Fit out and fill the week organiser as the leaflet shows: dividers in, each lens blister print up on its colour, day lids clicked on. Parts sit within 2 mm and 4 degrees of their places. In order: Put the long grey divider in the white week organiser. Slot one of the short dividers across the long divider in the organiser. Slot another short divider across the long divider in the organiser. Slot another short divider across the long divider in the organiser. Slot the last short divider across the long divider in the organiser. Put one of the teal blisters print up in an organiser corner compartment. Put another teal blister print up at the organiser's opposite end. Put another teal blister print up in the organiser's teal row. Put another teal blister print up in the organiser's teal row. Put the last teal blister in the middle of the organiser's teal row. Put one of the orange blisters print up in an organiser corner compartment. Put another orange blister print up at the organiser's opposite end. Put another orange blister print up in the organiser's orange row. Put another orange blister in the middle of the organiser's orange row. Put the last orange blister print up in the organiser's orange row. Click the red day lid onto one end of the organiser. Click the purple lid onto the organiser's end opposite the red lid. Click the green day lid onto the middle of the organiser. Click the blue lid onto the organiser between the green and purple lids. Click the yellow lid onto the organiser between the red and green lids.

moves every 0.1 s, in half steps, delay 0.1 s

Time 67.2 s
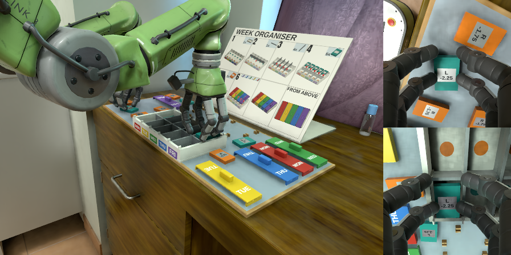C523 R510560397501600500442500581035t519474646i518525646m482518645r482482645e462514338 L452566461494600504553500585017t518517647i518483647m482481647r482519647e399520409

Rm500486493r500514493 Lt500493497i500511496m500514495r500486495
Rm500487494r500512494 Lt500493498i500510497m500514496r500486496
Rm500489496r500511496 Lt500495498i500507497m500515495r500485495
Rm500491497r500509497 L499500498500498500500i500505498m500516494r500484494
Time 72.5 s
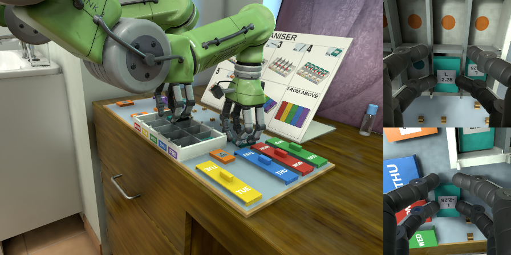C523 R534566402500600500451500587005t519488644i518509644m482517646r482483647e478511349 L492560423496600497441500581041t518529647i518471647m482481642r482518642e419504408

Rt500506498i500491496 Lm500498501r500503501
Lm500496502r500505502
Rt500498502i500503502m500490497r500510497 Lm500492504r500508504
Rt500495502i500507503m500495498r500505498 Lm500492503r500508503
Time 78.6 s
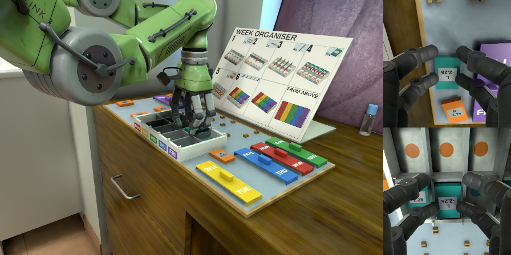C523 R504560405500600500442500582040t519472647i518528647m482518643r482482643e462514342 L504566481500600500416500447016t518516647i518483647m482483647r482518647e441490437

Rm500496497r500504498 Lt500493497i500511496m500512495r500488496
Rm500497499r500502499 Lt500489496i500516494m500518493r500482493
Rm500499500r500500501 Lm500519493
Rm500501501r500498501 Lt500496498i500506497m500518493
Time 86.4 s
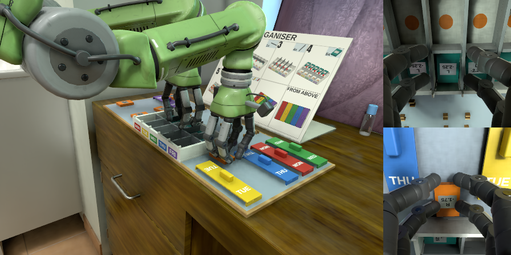C523 R524566382500600500421500438012t518486646i518514647m482517647r482483647e464509334 L498560415500600500448500586041t518529646i518471646m482472646r482528646e422504405

L498478501500592500500
Rm500485494r500515494 L503480500500604500500
L505482503500608500500
Rm500484494 L508486506500608500500
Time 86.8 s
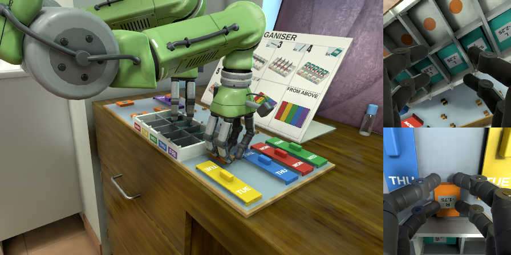C523 R524566382500600500421500438012t518486646i518514647m482517647r482484647e464509334 L498555415500600500505500600041t518529646i518471646m482472646r482528646e422504405

Rr500516493 L511492509500608500500
L511500509500606500500
Rm500483493r500517493 L511506506500604500500
L507510505500592500500
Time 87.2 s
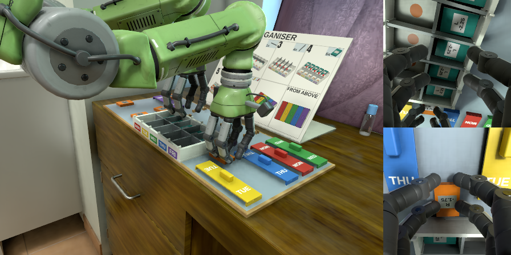C523 R524566382500600500421500438012t518486646i518514647m482517647r482484647e464509334 L500554417500600499573501568042t518529646i518471646m482472646r482528646e425506406

Rm500482493 L503510503500576500500
Rr500518492 L498506501499546498500
Rm500481492 L497502500500520497500
Rr500519492
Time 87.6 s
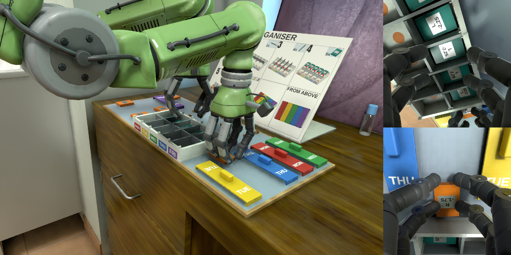C523 R524566382500600500421500438012t518486646i518514647m482517647r482484647e464509334 L502555417499600499598501522042t518529646i518471646m482472646r482528646e427508407

hold
Rm500480491r500519491
Rr500520491 Lt500499500
Rm500479491 Lt500493502i500504502m500503502r500497502
Lt500470502i500508507m500507507r500493507
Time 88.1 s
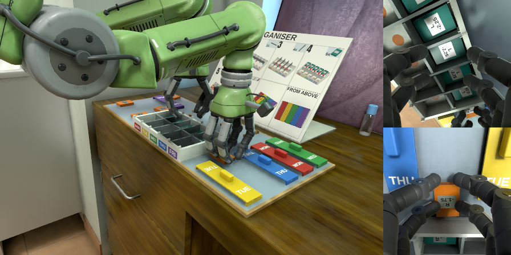C523 R524566382500600500421500438012t518486646i518514647m482517647r482484647e464509334 L501556417500600499598500520041t518528647i518471646m482472646r482528646e426508406

Rr500521491 Lt500451495i500512509m500512509r500488508
Rm500478490r500521490 Lt500444484i500518505m500519505r500481505
Lt500461483i500513502m500513502r500487502
Rr500522490 Lt500477487i500511500m500507500
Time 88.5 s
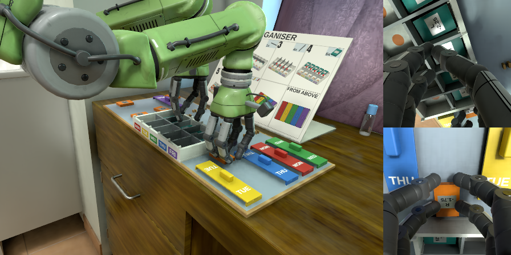C523 R524566382500600500421500438012t518486646i518514647m482517647r482484647e464509334 L501556417500600499598500520000t518481646i518473657m482485655r482516655e426508406

Rm500477490 Lt500483487i500514499m500504500r500496500
Lt498489491i500519496m500506497r500495497
Rm500476489r500523489 Lt493500497i500527484m500508486r500493486
Lt487513500i500524466m500504467r500496467
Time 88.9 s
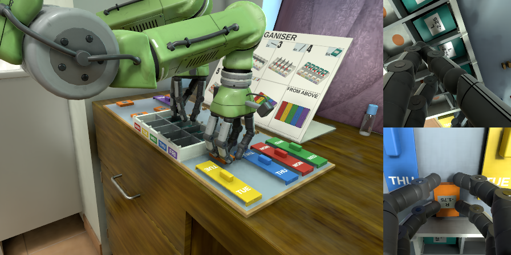C523 R524566382500600500421500438012t518486646i518514647m482517647r482484647e464509334 L501556417500600499598500520000t518478644i518469657m482491655r482509655e426508406

Lt486520502i500518458m500496459r500504459
Rm500475489 Lt492516502i500510462m500495467r500505467
Rm500475488r500524489 Lt498507500i500498480m500499483r500504486
Lt497505500i500496494m500496497r500503497
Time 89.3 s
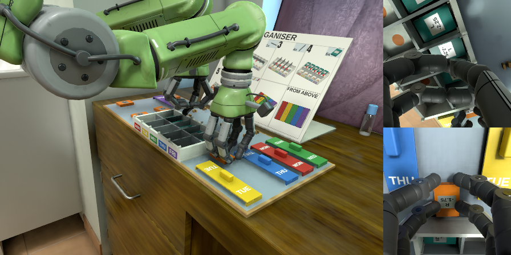C523 R524566382500600500421500438012t518486646i518514647m482516647r482484647e464509334 L501556417500600499598500520000t503497646i518491616m482492614r482508614e426508406

Rm500498499r500501500 Lt497503500i500498498m500498498r500501498
Rm500507503r500493503 Lt498502501i500500499r500501497
Rm500509503r500491503 L496502498t500499500i500500499
Rm500508503 L490512495
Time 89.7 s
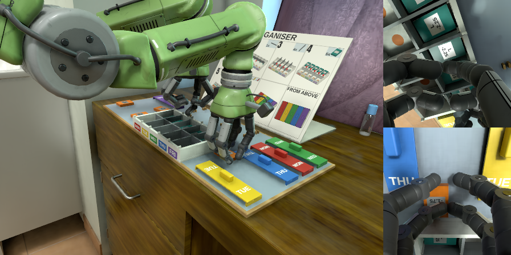C523 R524566382500600500421500438012t518486646i518514647m482507644r482492644e464509334 L501556417500600499598500520000t500501646i518488610m482489609r482511609e426508406

Rr500495502 L484522493i500501499
L486528493t500500501
Rm500500501r500497502 L493528495
Rm500499500 L497526500
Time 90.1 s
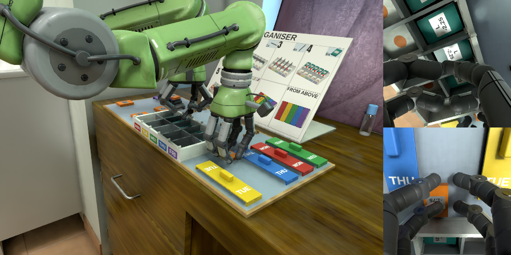C523 R524566382500600500421500438012t518486646i518514647m482515647r482487646e464509334 L499560416500600499598500520000t500500646i518488609m482489608r482511608e424510406

Rm500499500r500497502 L499522498
L497518500
Rr500496502 L499514498500500500500
hold
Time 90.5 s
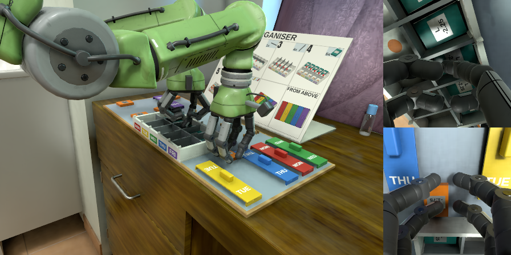C523 R524566382500600500421500438012t518486646i518514647m482514647r482487646e464509334 L499564416500600499598500520000t500499647i518489609m482489608r482511608e423512406

hold
Rr500495502 L493510498t500502501
Lt500503501
Lt500503502
L492508497t500503502
hold
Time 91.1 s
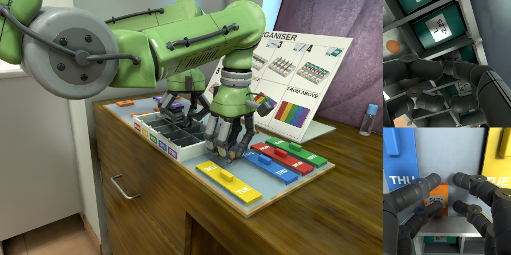C523 R524566382500600500421500438012t518486646i518514647m482514647r482487647e464509334 L499564416501600500598499520000t500499646i518489609m482489608r482511608e423512406

Rr500495501 Lt500503502
Rr500494501
L492510497
Lt500504502
Rr500496502
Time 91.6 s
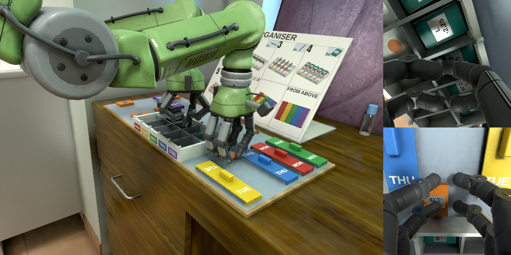C523 R524566382500600500421500438012t518486646i518514647m482514647r482485647e464509334 L499564416501600500598499520000t500500647i518489609m482489608r482511608e423512406

hold
L493510495
Lt501503502
Rr500497502
L492512497
Rr500497501
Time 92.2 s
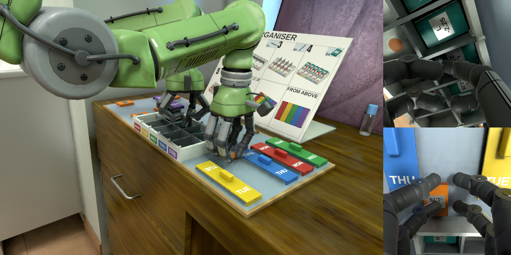C523 R524566382500600500421500438012t518486646i518514647m482514647r482485647e464509334 L499564415501600500598499520000t500500647i518489609m482489608r482511608e423512405

L492512497
Rr500498501
L492512497
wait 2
L492512497e497510500
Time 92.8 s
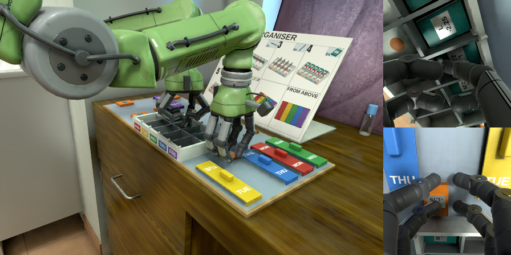C523 R524566382500600500421500438012t518486646i518514647m482514647r482485647e464509334 L498564415501600500598499520000t500500647i518489609m482489608r482511608e422512405

Rr500498501 Lt500504501
hold
L492510497
Lt500503502
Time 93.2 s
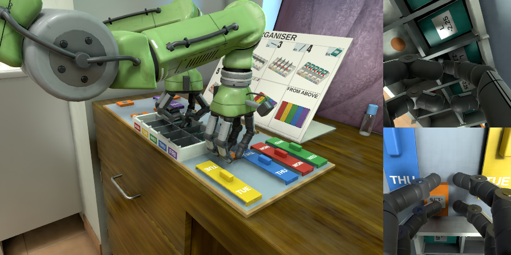C523 R524566382500600500421500438012t518486646i518514647m482514647r482485647e464510334 L498564415501600500598499520000t500501646i518489609m482489608r482511608e422513405

Rr500499501
Lt500502502
L493504498
Rr500499500 L495498497
